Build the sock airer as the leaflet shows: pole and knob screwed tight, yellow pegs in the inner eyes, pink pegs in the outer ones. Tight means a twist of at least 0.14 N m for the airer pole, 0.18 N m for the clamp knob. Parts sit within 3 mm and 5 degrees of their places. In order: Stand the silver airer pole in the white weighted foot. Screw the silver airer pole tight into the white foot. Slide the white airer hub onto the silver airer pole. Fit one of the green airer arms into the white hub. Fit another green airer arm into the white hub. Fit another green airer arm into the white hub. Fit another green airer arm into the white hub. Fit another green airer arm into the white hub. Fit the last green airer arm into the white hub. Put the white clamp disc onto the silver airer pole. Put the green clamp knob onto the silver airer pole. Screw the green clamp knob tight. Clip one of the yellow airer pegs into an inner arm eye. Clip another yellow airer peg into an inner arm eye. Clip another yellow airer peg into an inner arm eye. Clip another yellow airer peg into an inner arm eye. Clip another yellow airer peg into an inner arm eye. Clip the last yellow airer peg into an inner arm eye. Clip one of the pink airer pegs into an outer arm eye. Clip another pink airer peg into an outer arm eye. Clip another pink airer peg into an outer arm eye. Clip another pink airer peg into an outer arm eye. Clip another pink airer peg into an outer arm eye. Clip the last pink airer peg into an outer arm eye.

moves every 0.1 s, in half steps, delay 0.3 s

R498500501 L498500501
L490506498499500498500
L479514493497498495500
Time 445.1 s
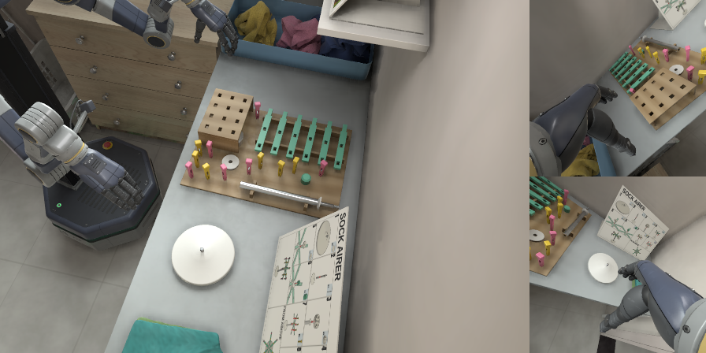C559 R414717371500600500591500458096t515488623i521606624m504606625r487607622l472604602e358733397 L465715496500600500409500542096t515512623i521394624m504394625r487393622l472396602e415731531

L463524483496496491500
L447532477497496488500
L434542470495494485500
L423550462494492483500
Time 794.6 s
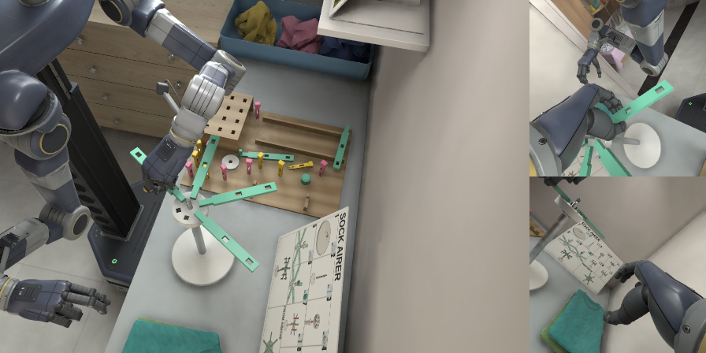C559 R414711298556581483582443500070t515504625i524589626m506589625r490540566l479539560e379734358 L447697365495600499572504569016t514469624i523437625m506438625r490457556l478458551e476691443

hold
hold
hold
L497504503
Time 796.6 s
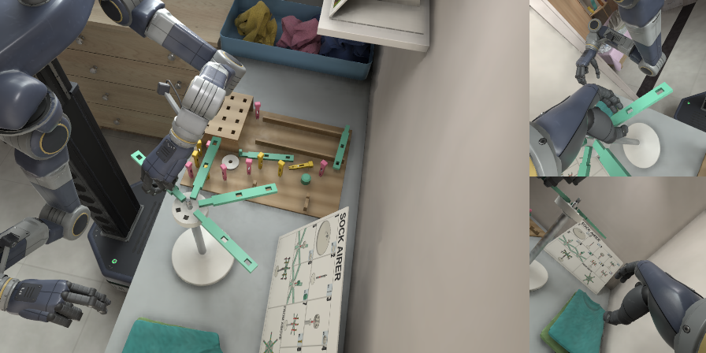C559 R414711298556581483582443500070t515504625i524589626m506589625r490540566l479539560e379734358 L447697365495600500573504568032t515477625i523430625m506429626r490459561l478460554e476691443

Ll501501502
hold
L501498502
L503484503
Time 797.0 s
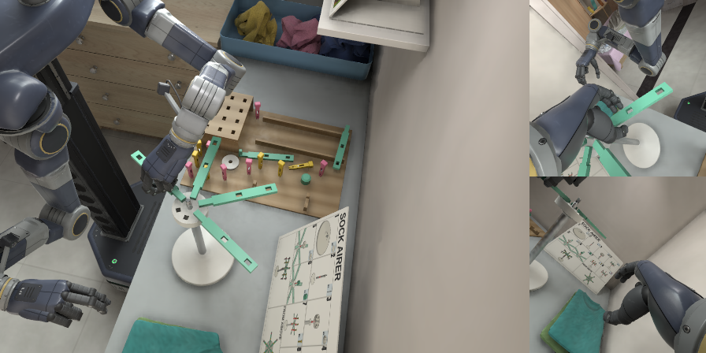C559 R414711298556581483582443500070t515504625i524589626m506589625r490540566l479539560e379734358 L447697365495600500573504568032t515477625i524430625m506429626r490460566l478460559e476691443

L509468508
L522454517
L540450530500498500500
L559460545499494498500e526476532
L570474555499488498500
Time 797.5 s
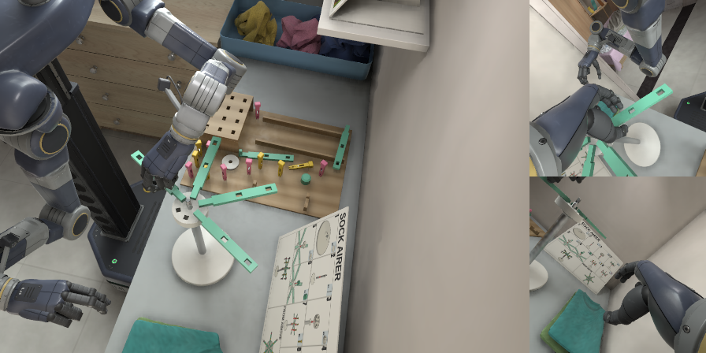C559 R414711298556581483582443500070t515504625i524589626m506589625r490540566l479539560e379734358 L448693366495600500573504568032t515476625i524430625m506429626r490460566l479461559e477689443

L568488555502478499500
L560498549502468499500
L550506544501466498500
L545508539501466498500
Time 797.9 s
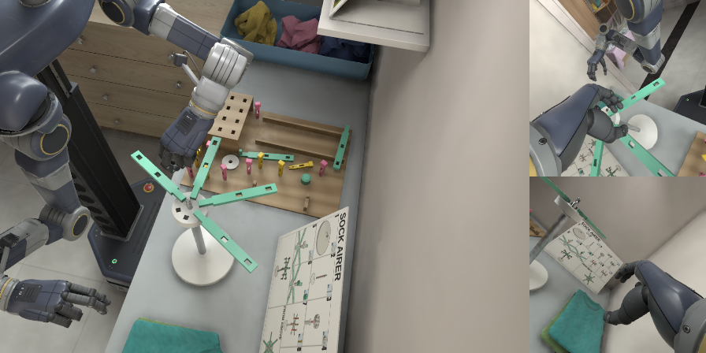C559 R414711298556581483582443500070t515504625i524589626m506589625r490540566l479539560e378734358 L460684374496600499569504572032t515476625i524430625m506429626r490460566l479461559e482685449

L545508539501466498500
L545508539500466500500
L545508541500466500500e502510549
L545508541501466498500
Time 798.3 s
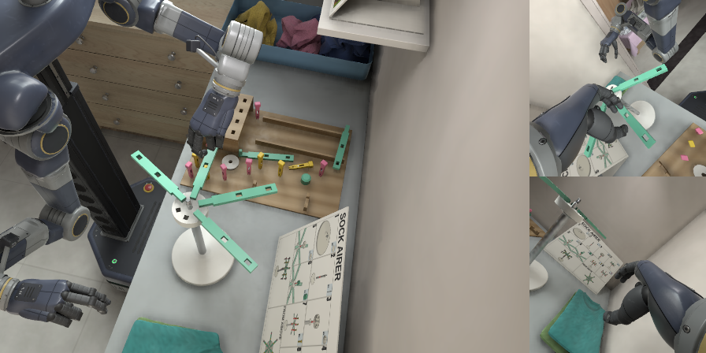C559 R414711298556581483582443500070t515504625i524589626m506589625r490540566l479539560e378734358 L472684384497600499549502587032t515476625i524430625m506429626r490460566l479461559e484687460

L546506543501466498500
L547504540501466498500
L547504540501468498500
L545508541501468498500
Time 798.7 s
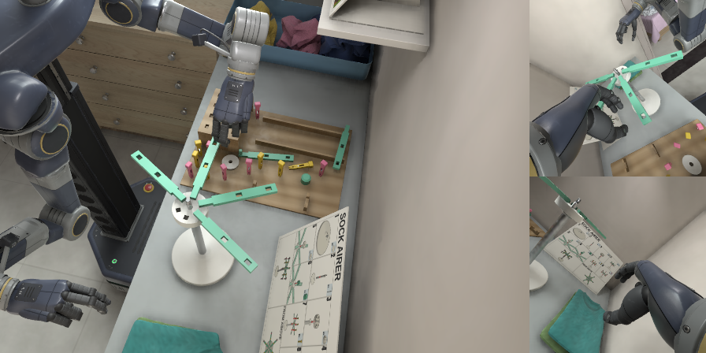C559 R414711298556581483582443500070t515504625i524589626m506589625r490540566l479539560e378734358 L482685393498600499525502597032t515476625i524430625m506429626r490460566l479461559e485690470

L546510543501466498500
L546516545502466499500
L548526542502466499500
L551540539499466498500
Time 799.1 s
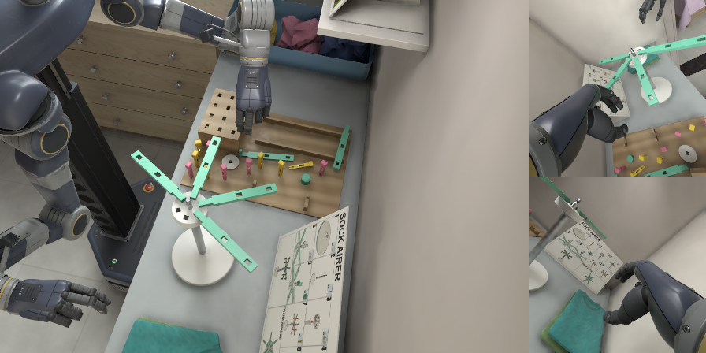C559 R414711298556581483582443500070t515504625i524589626m506589625r490540566l479539560e378734358 L493686402499600499500501600032t515476625i524430625m506429626r490460566l479461559e484692479

L555552540499466498500
L558560541500466500500e475532534
L559564539500466500500
L559564539500466500500
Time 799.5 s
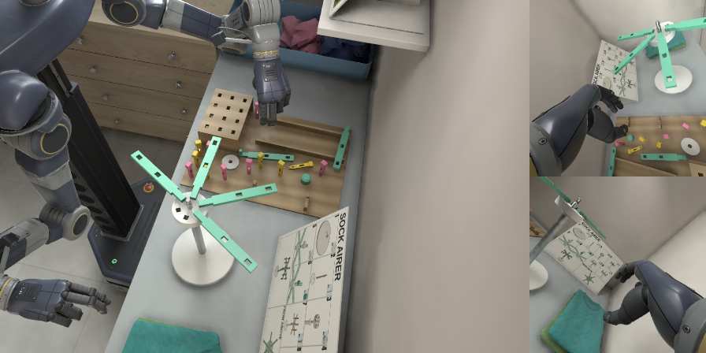C559 R414711298556581483582443500070t515504625i524589626m506589625r490540566l479539560e378734358 L504692411500600499474501596032t515476625i524430625m506429626r490460566l479461559e481696486

L557566538502468499500
L557564538501466498500
L559562539499466498500
L561558537500466500500
